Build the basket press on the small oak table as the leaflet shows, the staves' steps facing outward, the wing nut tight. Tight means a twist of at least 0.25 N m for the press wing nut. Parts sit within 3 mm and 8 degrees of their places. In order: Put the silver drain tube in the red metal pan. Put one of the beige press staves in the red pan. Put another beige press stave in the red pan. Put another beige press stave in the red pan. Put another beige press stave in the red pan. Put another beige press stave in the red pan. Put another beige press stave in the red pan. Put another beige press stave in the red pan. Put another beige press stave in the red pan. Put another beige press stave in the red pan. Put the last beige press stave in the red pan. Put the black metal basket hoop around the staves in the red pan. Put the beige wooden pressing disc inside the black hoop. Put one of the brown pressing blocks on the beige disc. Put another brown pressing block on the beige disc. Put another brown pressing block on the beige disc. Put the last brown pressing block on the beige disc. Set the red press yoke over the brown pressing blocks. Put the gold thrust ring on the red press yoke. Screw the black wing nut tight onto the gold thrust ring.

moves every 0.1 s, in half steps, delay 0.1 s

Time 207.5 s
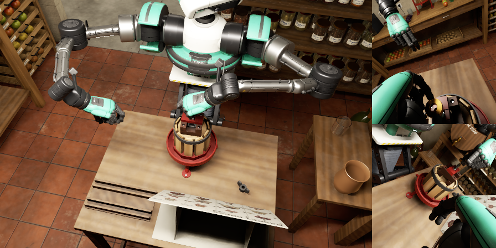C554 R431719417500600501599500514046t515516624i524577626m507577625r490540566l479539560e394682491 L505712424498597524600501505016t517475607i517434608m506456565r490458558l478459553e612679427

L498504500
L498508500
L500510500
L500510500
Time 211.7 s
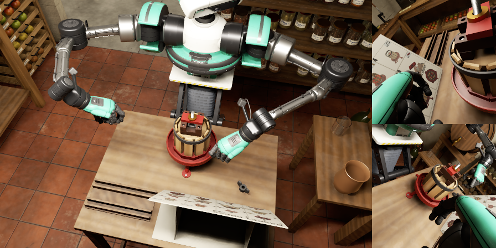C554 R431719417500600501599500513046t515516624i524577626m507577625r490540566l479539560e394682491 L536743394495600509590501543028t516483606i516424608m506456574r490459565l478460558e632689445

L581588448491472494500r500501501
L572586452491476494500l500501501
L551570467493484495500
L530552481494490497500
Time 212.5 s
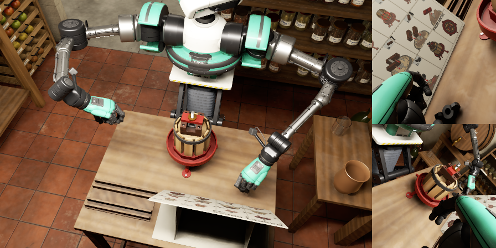C554 R431719417500600501599500514046t515516624i524577626m507577625r490540566l479539560e394682491 L557769380499600499577501563028t516483606i516424608m506456574r490460566l478461560e635694450

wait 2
Lt500500501i500499502m500500501
Lt501504508i500493510m499499512
Lt502513515i502482516m499491532
Lt498523515i504475513m499462546
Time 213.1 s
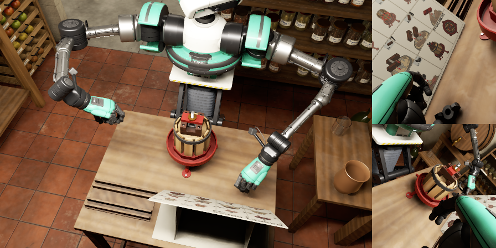C554 R431719417500600501599500514046t515516624i524577626m507577625r490540566l479539560e394682491 L557768380499600499577501563030t516484609i516421611m506457577r490460566l479461560e635694450

Lt499524509i506480506m501441538
Li504491501m501455520
Lt500506500i504497500m501474502
Lt499503499m501488499
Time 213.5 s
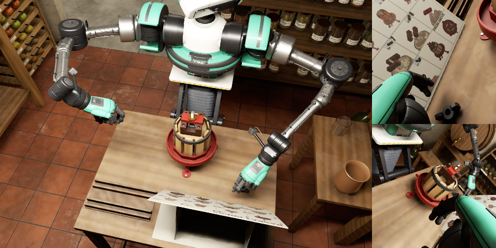C554 R431719417500600501599500514046t515516624i524577626m507577625r490540566l479539560e394682491 L557768380499600499577501563095t516510624i521395624m506405626r490460566l479461560e635694450

hold
hold
Lm500499500
L500502500t500492502i500504501m500504500
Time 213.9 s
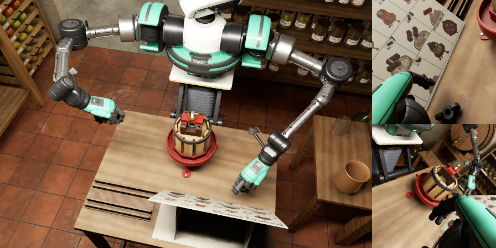C554 R431719417500600501599500514046t515516624i524577626m507577625r490540566l479539560e394682491 L557768380499600499577501563096t515512623i524395625m507394625r490460566l479461560e635694450

L498508500t500486502i500509501m500509500
L496512499t500484501i500511500m500512500
L496514499t500488500m500512500
L498512500t500491500i500508499m500512500
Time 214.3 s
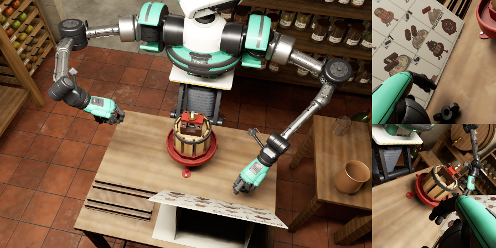C554 R431719417500600501599500514046t515516624i524577626m507577625r490540566l479539560e394682491 L556770380499600499577501563078t515498625i523407626m507404625r490460566l479461560e634694450

L498506500t500489500i500511500m500512500
Lt500493500i500512500m500512500
Li500505500m500505500
Lt500497500i500505500m500505500
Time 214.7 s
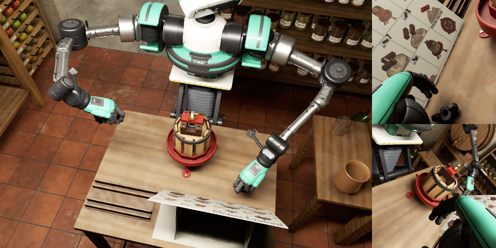C554 R431719417500600501599500514046t515516624i524577626m507577625r490540566l479539560e394682491 L556771380499600499577501563054t515487625i524419625m507419625r490460566l479461560e634695449

Lt500499500i500501500m500501500
L500502500t500501500
L502516500502502498500t500496500i500505500m500506500
L502534502t500490500i500511500m500511500
L500544502t500488500i500512500m500512500
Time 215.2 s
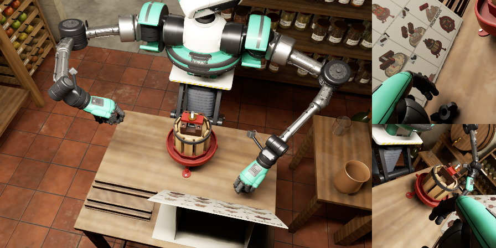C554 R431719417500600501599500514046t515516624i524577626m507577625r490540566l479539560e394682491 L556774380500600500578500563047t515485625i524423626m506423625r490460566l479461560e634695449

L500542500t500489500i500512500m500512500
L500528500t500490500i500506500m500505500
Lt500496500i500505500m500505500
Lt500498499i500502499m500502499
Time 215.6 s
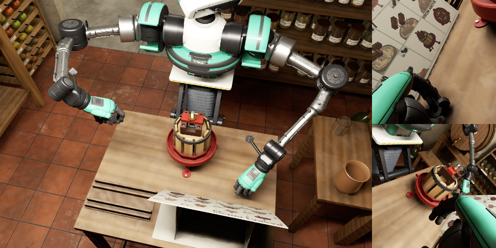C554 R431719417500600501599500514046t515516624i524577626m507577625r490540566l479539560e394682491 L556781380500600500578500563024t515473625i524435626m507435626r490460566l479461560e632697447

Lt500490496i499506498m500506497r500499498l500500498
Lt501482494i499508497m499509496r500500497
Lt502480494i499509497m499509496l501500497
Lm499510496r500500497l501499497
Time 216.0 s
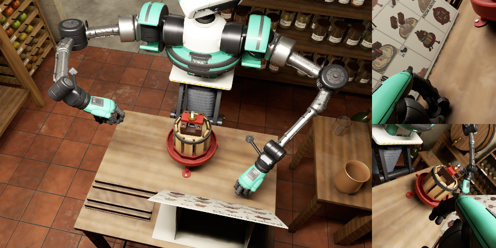C554 R431719417500600501599500514046t515516624i524577626m507577625r490540566l479539560e394682491 L556781380500600500578500563021t515472624i524437625m506436625r490460564l479461558e632697447

Lt501486496i499507498m500507497r500500497
Lt501487497i499506499m500507498l501500498
Lr500500497l500500498
Ll500500498
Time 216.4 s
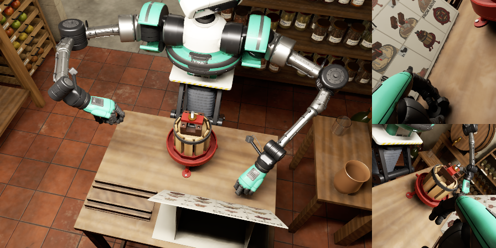C554 R431719417500600501599500514046t515516624i524577626m507577625r490540566l479539560e394682491 L556781380500600500578500563021t515472624i524437625m506436625r490460561l479460555e632697447

hold
L500496500r500499498l500499498
L500488500
L496472501498502502500
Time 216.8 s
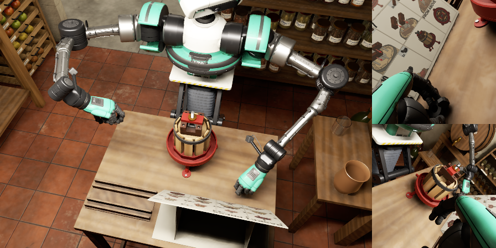C554 R431719417500600501599500514046t515516624i524577626m507577625r490540566l479539560e394682491 L556781380500600500578500563021t515472624i524437625m506436625r490460558l478460553e632697447

L491450506498508502500r500499499l500499499
L481428517500514500500
L464410530500520500500t501485496i498507498m500508497r500499499l500499499
L452400540500526500500t501483495i498508497m500509496r500499499
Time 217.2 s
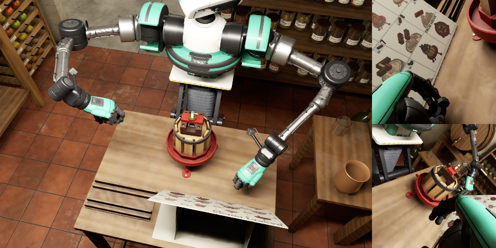C554 R431719417500600501599500514046t515516624i524577626m507577625r490540566l479539560e394682491 L553769382499600499582501557021t515472624i524437625m506436626r490458557l478458551e634695449

L445396547500532500500t502481494i498509497m500510496e499474496
L442396548502536500500r499499499
L440398550502538500500
L438402552502540500500
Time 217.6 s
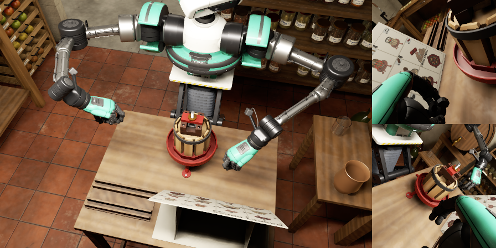C554 R431719417500600501599500514046t515516624i524577626m507577625r490540566l479539560e394682491 L542748392499600499593501537020t516472624i524437625m506436625r490457556l478458551e634690449

L435402553502540500500
L435402553502540500500
L435402553500540500500
L435404553500540500500e458468454
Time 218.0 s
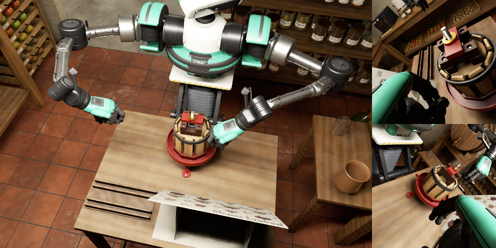C554 R431719417500600501599500514046t515516624i524577626m507577625r490540566l479539560e394682491 L529728403499600499600501509020t516472624i524437625m506436625r489457556l478458551e630687442

L433406555502540500500e446460450
L432414559502540498500
L427434564500538500500
L432460563500534500500
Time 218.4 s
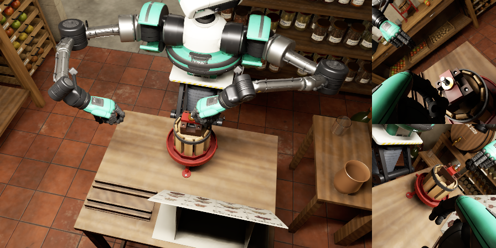C554 R431719417500600501599500514046t515516624i524577626m507577625r490540566l479539560e394682491 L516710415500600499598500480020t516472624i524437625m506436625r489457556l478458551e619679432

L448488550502526500500
L468504531502516500500
L486506512t500482494
hold
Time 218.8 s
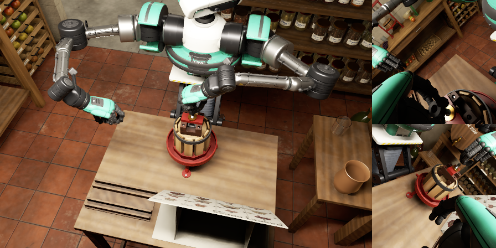C554 R431719417500600501599500514046t515516624i524577626m507577625r490540566l479539560e394682491 L506707424500600500594500465020t516472624i524437625m506436625r489457556l478458551e609677425

hold
hold
L500500502500500502500
L502504502499500504500
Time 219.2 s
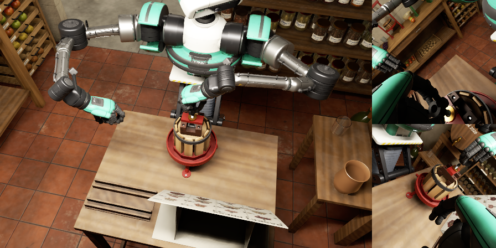C554 R431719417500600501599500514046t515516624i524577626m507577625r490540566l479539560e394682491 L506708423500600500594500465020t515472624i524437625m506436625r489457556l478458551e608677425

L502506502499500504500
L502508502499500504500
L500510502499500504500
L500510500
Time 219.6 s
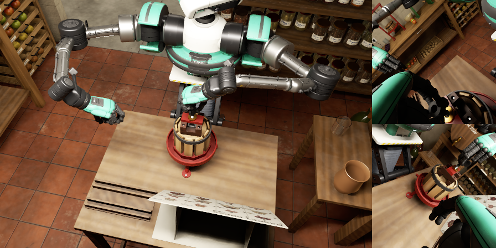C554 R431719417500600501599500514046t515516624i524577626m507577625r490540566l479539560e394682491 L506709424497600499594503465020t515472624i524437625m506436625r489457556l478458551e610679426

L500510500e506496503
L500510500e502494502
L500510500e500504500
L500510500e502504500
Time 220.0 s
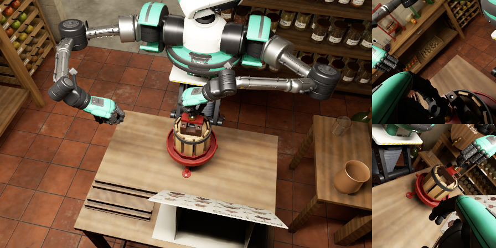C554 R431719417500600501599500514046t515516624i524577626m507577625r490540566l479539560e394682491 L505711424496600499594503465020t515472624i524437625m506436625r489457556l478458551e611679426

L500512500e504506501
L500510500
L500510500
L500512500
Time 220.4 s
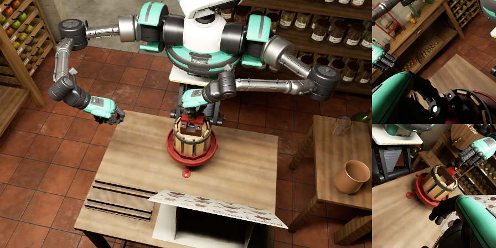C554 R431719417500600501599500514046t515516624i524577626m507577625r490540566l479539560e394682491 L506714424496600499594503465020t515472624i524437625m507436625r489457556l478458551e611680426

L500498500
hold
Lt502483495m499511495
hold
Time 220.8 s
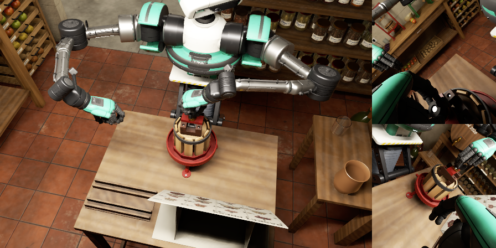C554 R431719417500600501599500514046t515516624i524577626m507577625r490540566l479539560e394682491 L506714424496600499594503465020t515472624i524438625m507436625r489457556l478458551e611680426

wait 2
Lt501484496i499507498m500510496
Lt500493498i499503499m500504498
Lt500501500i500499500m500499500
L498498500
L494496499t500501500i500498500m500498500
L486496497t500501500i500498500m500498500
L477496490t500503500i500496500m500496500
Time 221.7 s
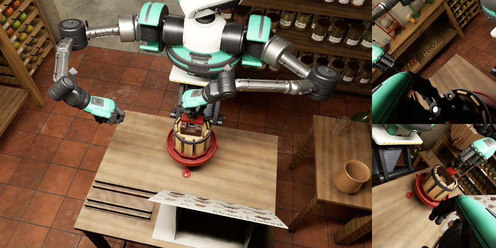C554 R431719417500600501599500514046t515516624i524577626m507577625r490540566l479539560e394682491 L505714424496600499594503465025t516475624i524436625m506435625r489457556l478458551e611680426

L470498484t499507499i500489500m500490500r500500503l501502503
L460500485t498512499i500485500m500486500r500501504l500501503
L453500489t499513499i500486500m500486500r501502507l501502505
L455500504i500491500r500501504l500501503
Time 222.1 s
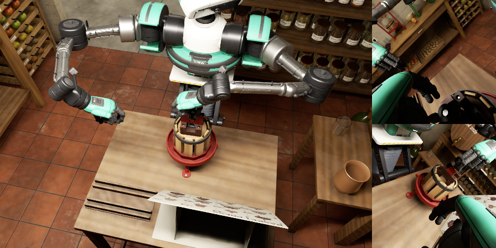C554 R431719417500600501599500514046t515516624i524577626m507577625r490540566l479539560e394682491 L500713421496600499594503465044t515485624i524426625m506425625r490458558l478459553e605680423

L460500521t500503500r500499504l500500502
L471500537t499498500r500500502l500500502e477484494
L487500547t500496501r500500502
L508500546t502495501
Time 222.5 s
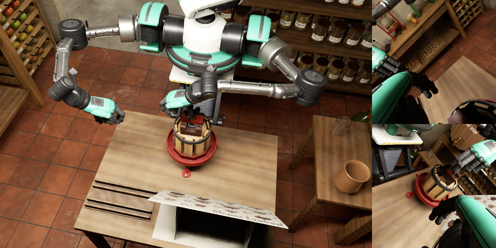C554 R431719417500600501599500514046t515516624i524577626m507577625r490540566l479539560e394682491 L491714424497600500593503465065t513496624i524417625m506416625r490458563l478460556e598678420

L527502543t505495501r500500502l501500502
L544502528t507498501
L553502508t508501500r500501501
L550502485t507504500l500501501
